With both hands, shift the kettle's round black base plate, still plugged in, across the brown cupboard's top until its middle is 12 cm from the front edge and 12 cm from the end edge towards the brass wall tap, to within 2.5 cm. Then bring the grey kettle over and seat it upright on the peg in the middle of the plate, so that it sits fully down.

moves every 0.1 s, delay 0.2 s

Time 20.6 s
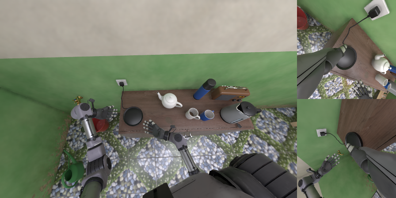C566 R490676272405468500474577558029t556604574i530644597m505653602r480644597l456620588e564642184 L439673297597522489516409463028t556396574i530359600m505347602r480356598l455377584e436644223 E477566

R509482497526503498500 L500491446496485496500
R508483497526503498500 L499492446497485496500
R508483497525503499500 L500492447497484496500
R508482497525503499500 L500492447497484497500i500498497
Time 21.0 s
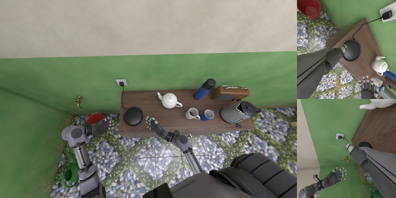C566 R494668271404474492480549585029t556604574i530644597m505653602r480644597l456620588e570640181 L438668276598519511521406472028t556396574i530359600m505347602r480356598l455377584e431651193 E477566

R508483497524503498500 L500492449497485497500
R507486498521503498500 L501493457497488497500
R504490499515502499500 L501495470498491497500
R502495501508501500500 L501497486
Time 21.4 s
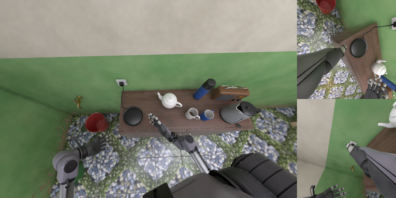C566 R498661269402481488485516598029t556604574i530644597m505653602r480644597l456620588e580638182 L438664254593516532523405481028t556396574i530360601m505347602r480356598l455377584e417640155 E477566

R501498500 L500499495
hold
R500500500
hold
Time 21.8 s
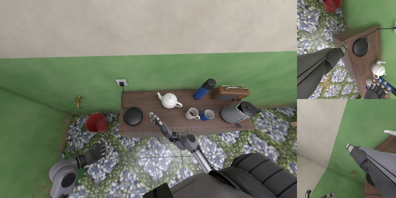C566 R498659269402483488487506599029t556604574i530644597m505653602r480644597l456620588e585638184 L438663249592515537522404483028t556396574i530360601m505347602r480356598l455377584e407627143 E477566

B499497499
B497491496
B494484493
B492478490
B490472487
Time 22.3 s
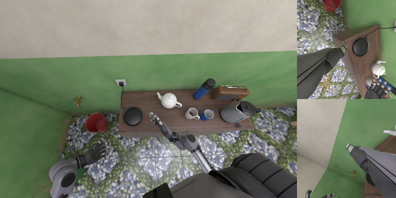C566 R498659269402483488487506599029t556604574i530644597m505653602r480644597l456620588e586638184 L438663249592515537522404483028t556396574i530360601m505347602r480356598l455377584e408626144 E477566

B488467485
B486462483
B484457480
B482452478
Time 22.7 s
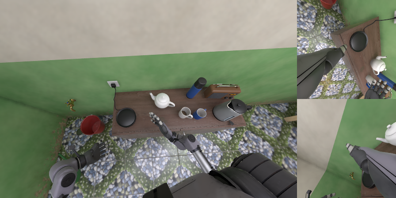C566 R498659269402483488487506599029t556604574i530644597m505653602r480644597l456620588e587638184 L438663249592515537522404483028t556396574i530360601m505347602r480356598l455377584e409627144 E477566

B480447476
B479444474
B478441472
B476437471
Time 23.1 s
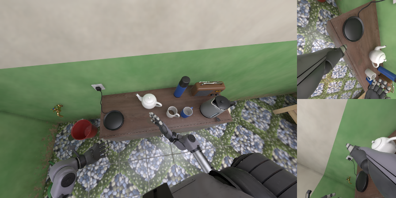C566 R498659269402483488487506599029t556604574i530644597m505653602r480644597l456620588e584638184 L438663249592515537522404483028t556396574i530360601m505347602r480356598l455377584e407627143 E477566

L501500500 B475434470
B475433469
B475433469
B474433469
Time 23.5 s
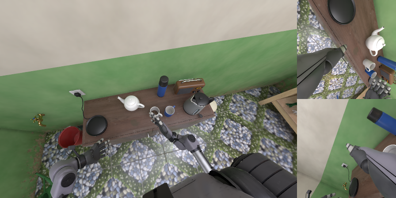C566 R498659269402483488487506599029t556604574i530644597m505653602r480644597l456620588e588638183 L438663249592515537522404483028t556396574i530360601m505347602r480356598l455377584e410626145 E477566

B474432468
B475433469
B475434470
B476437471
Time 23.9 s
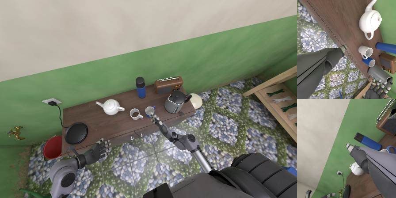C566 R499659269402483488487506599029t556604574i530644597m505653602r480644597l456620588e584638184 L438663249592515537522404483028t556396574i530360601m505347602r480356598l455377584e407626143 E477566

B476437471
B477440472
B479445475
B481449476
